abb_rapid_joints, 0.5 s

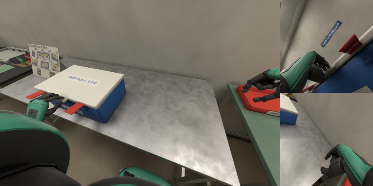R joints 32 63 -5 114 85 -75 -5, 481 -267 1091, 9 17 -98, 80 57 17, 14, tips 15 26 125, 15 68 126, 7 43 74, -10 40 66, -22 39 60. L joints -35 -5 61 125 130 -36 -100, 269 532 997, 85 31 -43, -46 0 -89, 8, tips 16 -32 125, 22 -55 126, 4 -55 124, -12 -55 121, -28 -53 109. Torso joints 286. Base. Head 20 40. Camera 116 30 1344, 66 26 -70, 34 -94 -3
T_ROB_R: MoveAbsJ [32.0,62.9,-5.3,114.1,85.1,-74.7,-4.6], vmax, fine, tool0;
T_ROB_R: g_MoveTo 14.4;
T_ROB_R: Set_thumb [15.1,26.0,124.6];
T_ROB_R: Set_index [15.3,67.7,125.7];
T_ROB_R: Set_middle [6.7,43.0,73.7];
T_ROB_R: Set_ring [-9.8,40.1,65.8];
T_ROB_R: Set_little [-21.7,39.4,59.6];
T_ROB_L: MoveAbsJ [-34.6,-5.2,61.5,124.6,129.6,-36.2,-99.5], vmax, fine, tool0;
T_ROB_L: g_MoveTo 8.3;
T_ROB_L: Set_thumb [16.1,-32.0,125.1];
T_ROB_L: Set_index [21.5,-55.2,125.6];
T_ROB_L: Set_middle [4.0,-55.5,124.2];
T_ROB_L: Set_ring [-11.8,-54.9,121.1];
T_ROB_L: Set_little [-27.8,-53.1,109.1];
Set_torso [286.0];
Set_base [0.0,0.0,0.0];
Set_head [20.1,39.9];

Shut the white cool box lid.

T_ROB_R: MoveAbsJ [32.2,62.9,-5.4,114.1,85.1,-74.7,-4.6], vmax, fine, tool0;
T_ROB_R: Set_thumb [15.2,26.0,124.6];
T_ROB_R: Set_index [15.3,67.5,125.7];
T_ROB_R: Set_middle [6.6,43.0,73.7];
T_ROB_R: Set_ring [-9.9,40.3,65.2];
T_ROB_R: Set_little [-21.5,39.5,59.8];
T_ROB_L: MoveAbsJ [-37.1,-3.7,59.4,123.6,133.9,-34.5,-103.9], vmax, fine, tool0;
T_ROB_L: g_MoveTo 0.4;
T_ROB_L: Set_thumb [14.8,-44.7,121.2];
T_ROB_L: Set_index [20.6,-48.0,123.1];
T_ROB_L: Set_middle [4.0,-55.4,124.2];
T_ROB_L: Set_ring [-12.7,-54.7,121.1];
T_ROB_L: Set_little [-27.7,-53.1,109.1];
Set_base [0.0,-0.2,0.0];
